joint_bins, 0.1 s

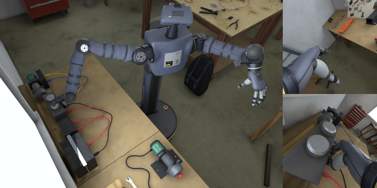R joints 33 114 -94 89 -94 61 -32, 46 -746 63, 2 -9 -100, -96 -28 0, 9, tips 12 33 124, 25 57 125, 6 58 125, -10 43 56, -22 42 50. L joints 99 32 -55 88 65 -107 45, 586 170 461, 0 0 -100, -100 0 0, 96, tips 15 12 123, 21 -106 124, 4 -106 125, -13 -107 122, -28 -104 102. Torso joints 756. Base. Camera 962 -593 1248, -56 26 -79, 36 93 5

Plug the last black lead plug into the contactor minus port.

128 128 128 128 128 128 128 0 126 115 134 130 134 131 129 134 132 128 128 128 128 128 128 128 128 128 128 128 128 128 255 128 128 128 128 128 128 128 128 128 128 128 128 128 128 128 128 128 128 128
